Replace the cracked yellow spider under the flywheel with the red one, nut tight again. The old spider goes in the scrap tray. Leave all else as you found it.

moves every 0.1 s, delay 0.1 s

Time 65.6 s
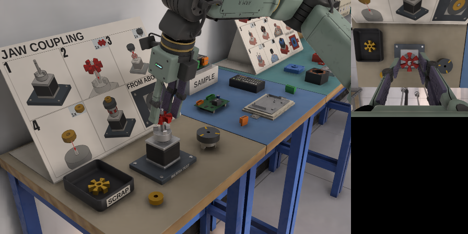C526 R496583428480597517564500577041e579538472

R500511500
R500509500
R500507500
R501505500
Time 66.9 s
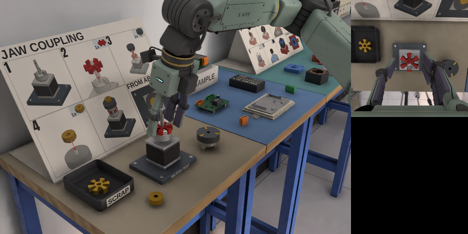C526 R496589428480597517564500577059e579541473

R500499500
R500492500
R500482500
R502470502
R506463505500500500521
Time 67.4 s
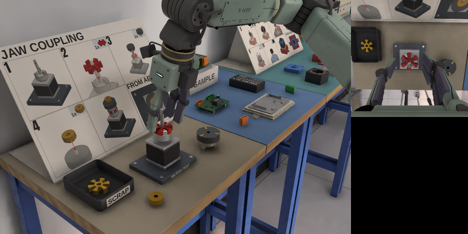C526 R496585428480597517564500577059e579539473

R518471514500498500500e522497503
R531484524500497501500e537509509
R538498530501497501500e547517512
R539508530501496501500
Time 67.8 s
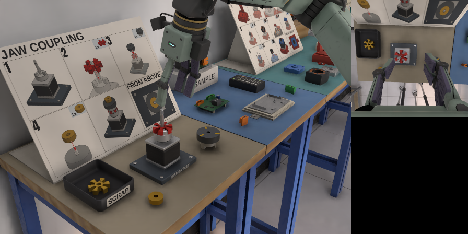C526 R504573434479596516562500578070e588538474

R536519527501496500500
R531528524501496500500e550516500
R521535516501497500500e541512498
R513538509500498500500e525518500
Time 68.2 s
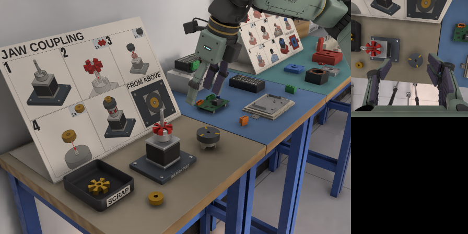C526 R519581446476596516557500582080e610547477

R506532504500498500500
R502521501
R500510500
R500503500
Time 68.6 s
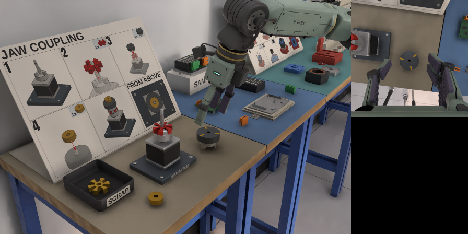C526 R523594448475596516555500583080e618554477

hold
hold
R500508500
R500517500
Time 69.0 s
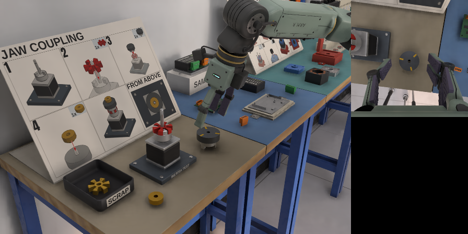C526 R523595448476596516555500583080e618554477

R500522500
R500523499
R500519499
R500513500
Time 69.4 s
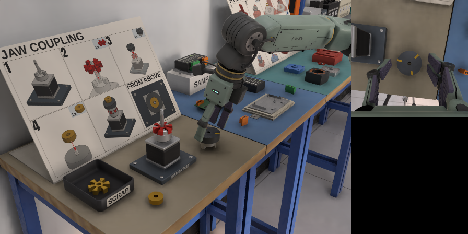C526 R523605448476596516555500583080e618558477

R500507500
hold
hold
R500500500500500500465
hold
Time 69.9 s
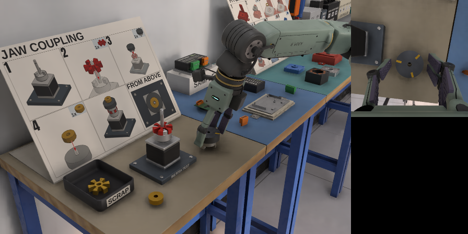C526 R523607448476596516555500583080e618559478

hold
hold
hold
hold
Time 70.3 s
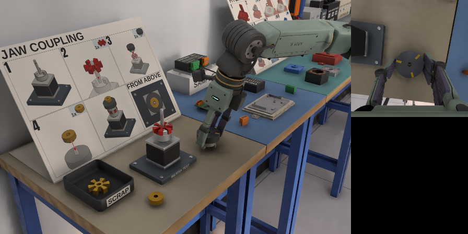C526 R523607448476596516555500583058e618560478

hold
hold
R500498500
R500491500
